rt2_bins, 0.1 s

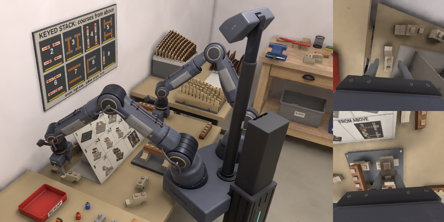R 433 10 134, 0 0 -100, 43 -90 0, 29. L 468 518 90, 12 -18 -98, 54 -82 21, 54. Base. Camera -668 946 1105, 64 -57 -52, -63 -77 6

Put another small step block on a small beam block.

0 128 128 128 128 128 128 255 128 128 128 128 128 128 130 128 128 128
